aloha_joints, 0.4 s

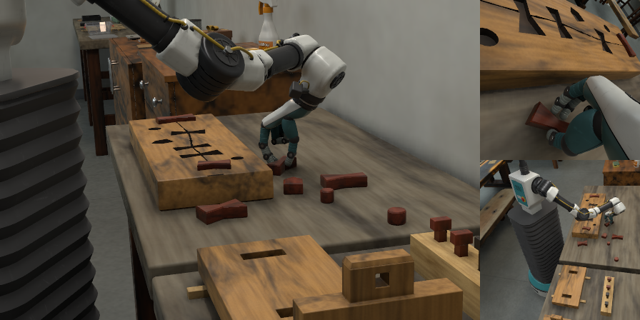R joints 24 41 65 74 -95 -91, 426 -445 26, 0 0 -100, 21 98 0, 22, tips 15 28 124, 24 64 126, 6 65 125, -10 40 66, -21 39 59. Torso joints 375. Base. Camera -1167 -887 443, 92 31 -24, 31 -95 -5
[0.426, 0.709, 1.131, 1.285, -1.655, -1.592, 0.23, 0.015, 0.028, 0.124, 0.024, 0.064, 0.126, 0.006, 0.065, 0.125, -0.010, 0.040, 0.066, -0.021, 0.039, 0.059, 0.375, 0.000, 0.000, 0.000]

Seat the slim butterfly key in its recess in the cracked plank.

[0.426, 0.709, 1.131, 1.285, -1.655, -1.592, 0.01, 0.015, 0.028, 0.124, 0.024, 0.060, 0.126, 0.006, 0.057, 0.126, -0.010, 0.041, 0.066, -0.021, 0.040, 0.059, 0.375, 0.000, 0.000, 0.000]
